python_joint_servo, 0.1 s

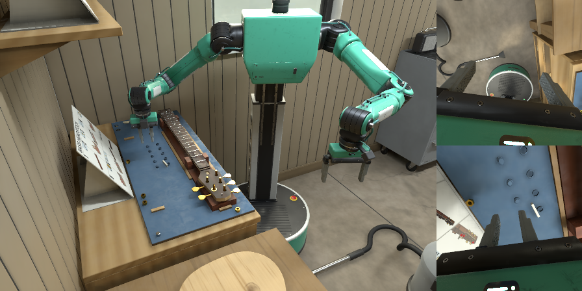R joints -29 46 37 115 55 -104 164, 320 -590 127, 1 1 -100, -20 98 0, 32. L joints 68 21 -66 72 66 -98 45, 701 130 198, 0 0 -100, 0 -100 0, 110. Torso joints 791. Base. Camera 1524 -257 833, -85 -1 -52, 0 100 -2
right.servo_j([-0.498, 0.801, 0.639, 2.005, 0.963, -1.813, 2.861])
right.gripper.move(0.032)
left.servo_j([1.189, 0.373, -1.155, 1.261, 1.147, -1.703, 0.786])
left.gripper.move(0.110)
torso.move(0.791)
base.move(0.000, 0.000, 0.000)

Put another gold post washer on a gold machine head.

right.servo_j([-0.577, 0.738, 0.748, 2.027, 0.948, -1.825, 2.852])
left.servo_j([1.189, 0.370, -1.155, 1.255, 1.147, -1.702, 0.783])
